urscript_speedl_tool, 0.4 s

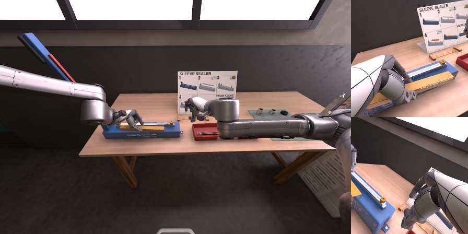R 64 382 472, -31 91 28, -33 -38 86, 17, tips 16 27 122, 17 74 124, 7 47 80, -11 44 71. L -177 433 430, 44 90 -1, -2 0 -100, 8, tips 16 -33 134, 18 -66 135, 7 -49 68, -11 -47 60. Base. Head 0 40. Camera 549, 0 65 76, 100 0 0

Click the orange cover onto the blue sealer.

speedl(in_tool([0.000, 0.000, 0.000, 0.00, 0.00, 0.00]), a=5) # right
rq_move(212) # right
set_thumb([0.000, 0.000, 0.000]) # right
set_index([0.000, 0.000, 0.000]) # right
set_middle([0.000, 0.000, 0.000]) # right
set_ring([0.000, 0.000, 0.000]) # right
speedl(in_tool([-0.001, -0.126, -0.003, 0.06, -0.01, -0.12]), a=5) # left
rq_move(255) # left
set_thumb([0.000, 0.000, 0.000]) # left
set_index([0.000, 0.000, 0.000]) # left
set_middle([0.000, 0.000, 0.000]) # left
set_ring([0.000, 0.000, 0.000]) # left
set_base([0.000, 0.000, 0.000])
set_head([0.00, 0.00])
